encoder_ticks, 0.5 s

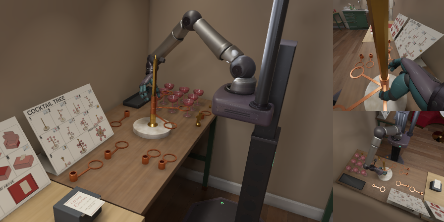R joints 15 60 0 75 41 79 -92, 514 4 197, -53 21 -82, 38 93 -1, 72, tips 15 3 124, 24 91 125, 6 91 125, -10 40 66, -21 39 59. Torso joints 779. Base. Camera -151 1326 775, 37 -84 -41, -90 -42 6
2224,2733,2043,2901,2519,2944,996,72,15,3,124,24,91,125,6,91,125,-10,40,66,-21,39,59,779,0,0,2048

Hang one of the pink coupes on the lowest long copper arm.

2242,2742,2023,2812,2536,2994,1033,95,15,-8,124,24,102,125,6,102,125,-10,40,66,-21,39,59,779,0,0,2048
